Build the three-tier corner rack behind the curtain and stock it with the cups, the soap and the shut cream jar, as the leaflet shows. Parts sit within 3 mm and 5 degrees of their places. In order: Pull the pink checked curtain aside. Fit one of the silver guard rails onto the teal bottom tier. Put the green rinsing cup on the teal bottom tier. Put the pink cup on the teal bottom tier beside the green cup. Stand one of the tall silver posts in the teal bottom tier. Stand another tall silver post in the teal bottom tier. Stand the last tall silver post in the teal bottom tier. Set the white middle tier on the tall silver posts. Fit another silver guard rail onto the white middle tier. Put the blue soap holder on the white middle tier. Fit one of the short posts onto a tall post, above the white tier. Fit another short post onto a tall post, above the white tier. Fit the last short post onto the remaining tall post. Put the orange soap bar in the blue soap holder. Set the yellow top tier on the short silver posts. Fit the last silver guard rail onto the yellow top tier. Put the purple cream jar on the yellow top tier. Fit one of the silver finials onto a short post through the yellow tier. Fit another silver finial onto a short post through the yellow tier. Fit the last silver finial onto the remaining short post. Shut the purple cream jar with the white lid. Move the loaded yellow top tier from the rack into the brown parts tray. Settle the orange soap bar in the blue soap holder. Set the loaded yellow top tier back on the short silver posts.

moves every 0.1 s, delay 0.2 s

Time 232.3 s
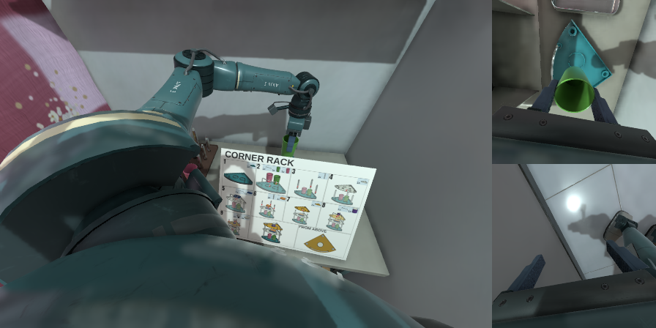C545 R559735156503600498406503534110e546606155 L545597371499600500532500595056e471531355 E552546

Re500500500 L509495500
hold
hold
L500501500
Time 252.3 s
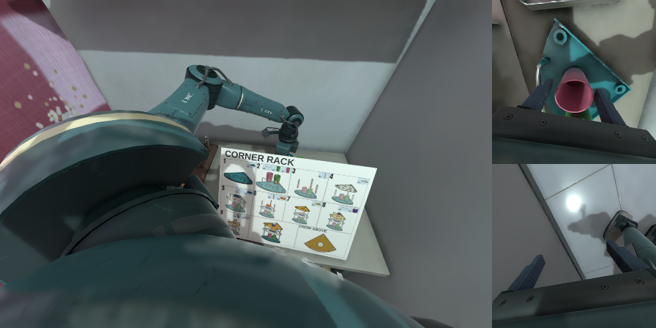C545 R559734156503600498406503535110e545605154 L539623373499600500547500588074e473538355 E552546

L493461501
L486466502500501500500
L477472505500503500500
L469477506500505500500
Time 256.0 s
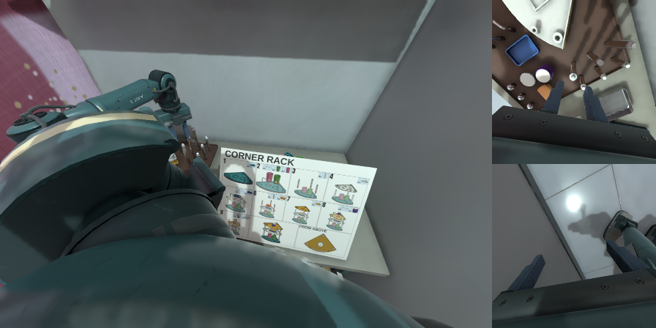C545 R559734156503600498406503535110e545605154 L436601384499600501580500560036e404547317 E552546

L498528501
L499527500
L499522500e501504501
L500515499
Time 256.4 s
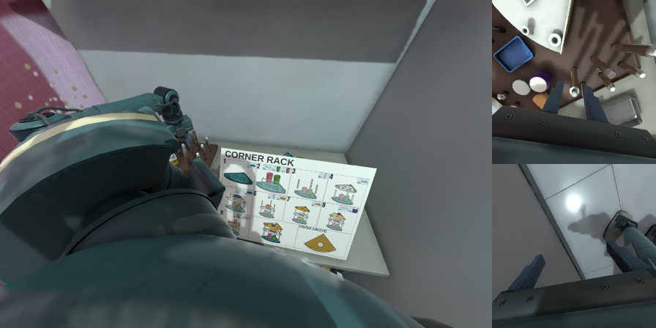C545 R559734156503600498406503535110e546605155 L434614385499600501580500560036e404548318 E552546

L501508500
hold
L500500500
hold
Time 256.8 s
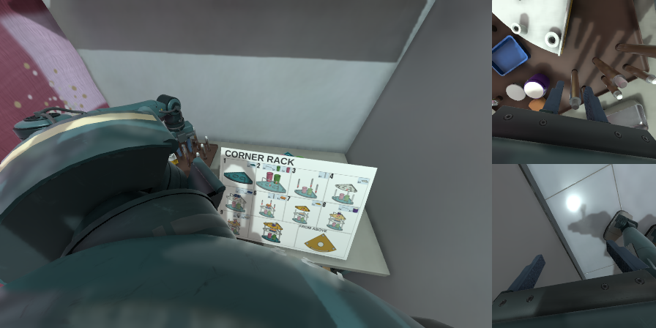C545 R559734156503600498406503534110e545605154 L435619385499600501580500560036e404548318 E552546

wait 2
L501500501500500500464
L501501501
L501501501
hold
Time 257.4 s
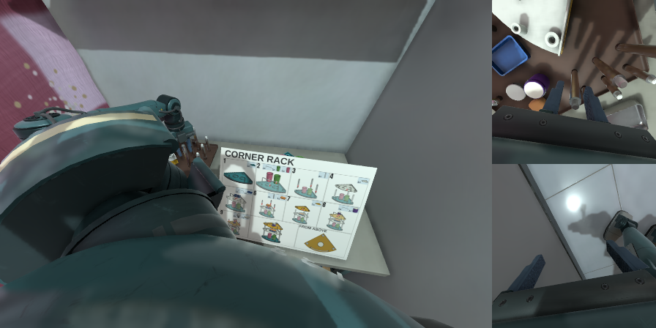C545 R559734156503600498406503535110e545605154 L435619385499600501580500560032e404548318 E552546

hold
hold
hold
L500495500
L500490500
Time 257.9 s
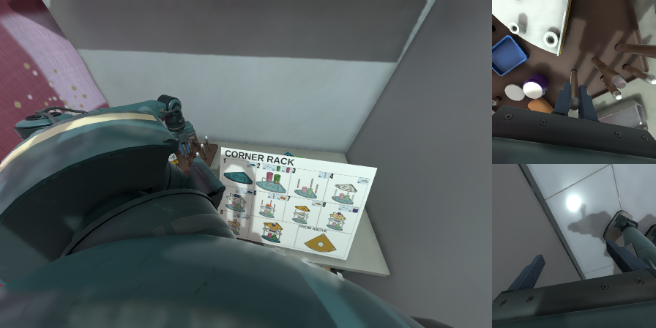C545 R559734156503600498406503535110e545605154 L435619385499600501580500560015e405548319 E552546

L500487499
L500488499
L500493500
L500497500
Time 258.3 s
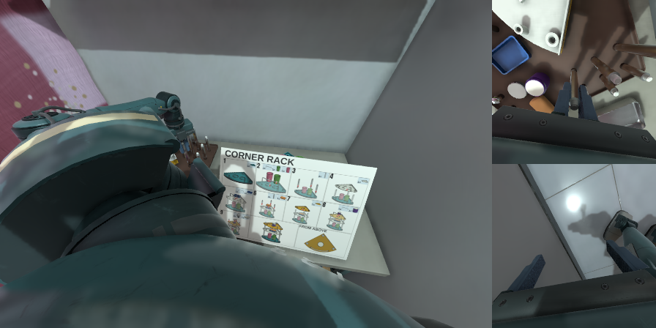C545 R559734156503600498406503535110e545605154 L435616385499600501580500560015e404548318 E552546

hold
L500500500
L500499500
L500491501
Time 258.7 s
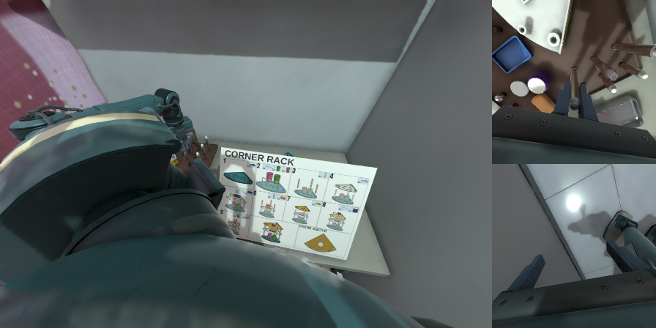C545 R559734156503600498406503535110e545605154 L435614385499600501580500560015e404547318 E552546

L500480501e500501499
L499468502e500501499
L500460503499500499500e501498501
Re499500498 L504459502e502496505
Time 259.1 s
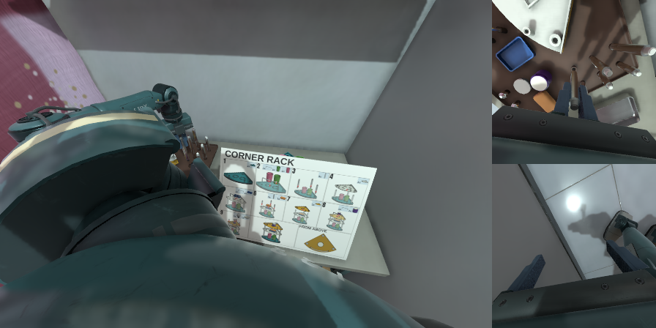C545 R559734156503600498406503535110e545605154 L435608385499600501580500560015e404548317 E552546

L509461502e503495507
L518469501500502501500e505495510
L526478500500504500500e507495512
L535486499500506500500e509494514
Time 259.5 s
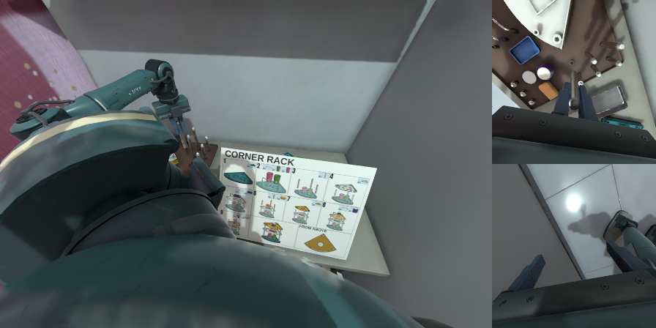C545 R559734156503600498406503535110e545605154 L437591386500600500580500560015e404546319 E552546

L541490498500507500500e511493516
L545495498500507500500e514492519
L547498498500507500500
L547498499500507499500
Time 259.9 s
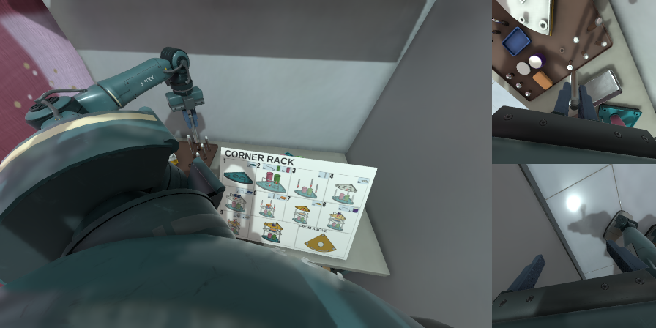C545 R559734156503600498406503535110e545605153 L452585385500600501585500553014e408543325 E552546

L547498499500507499500
L547499500500507499500
L546499502500507500500
L546500505500507500500
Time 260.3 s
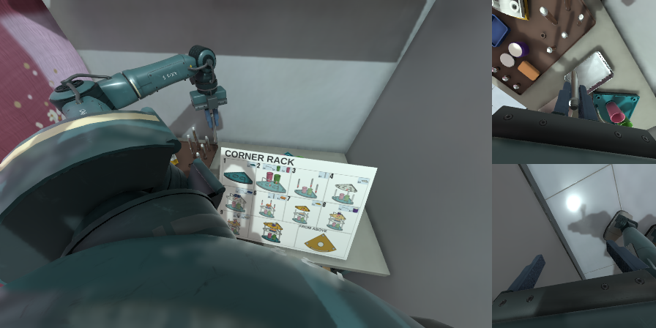C545 R559734156503600498406503535110e545605154 L472585385500600500590500544014e416539334 E552546

L545501506500507500500
L545501507500508500500
L545501508500509499500e536486518
L544501509500509499500
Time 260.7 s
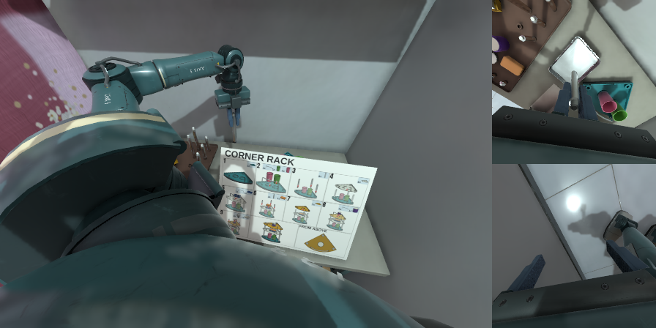C545 R559734156503600498406503535110e545605153 L492585387500600500594500534014e429534344 E552546

L543500510501508500500
L543502509501508500500
L544502509500509499500
L545502509500509499500
